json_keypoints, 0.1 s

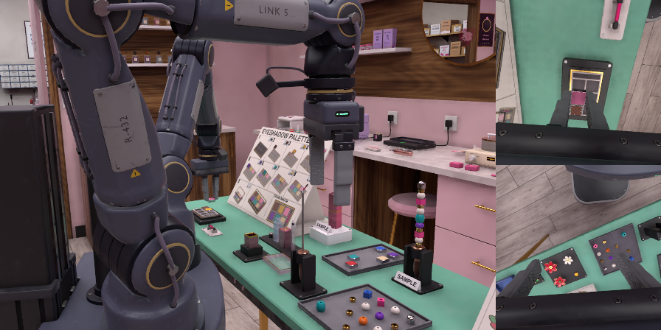R 323 -205 293, 0 0 -100, 0 100 0, 110. L 183 599 75, 0 0 -100, -94 -34 0, 21. Base. Camera 134 -828 451, 12 97 -19, 99 -12 -2
{"right": {"points": [323.1, -204.7, 412.7, 322.9, -269.8, 292.8, 322.8, -139.8, 292.7]}, "left": {"points": [183.4, 599.5, 195.4, 163.6, 592.3, 75.4, 202.3, 606.3, 75.3]}, "base": [0.0, 0.0, 0.000]}

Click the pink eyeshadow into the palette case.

{"right": {"points": [322.6, -204.9, 412.8, 322.5, -270.1, 292.9, 322.5, -140.1, 292.7]}, "left": {"points": [182.4, 598.4, 175.5, 165.2, 592.6, 55.5, 199.2, 604.7, 55.5]}}
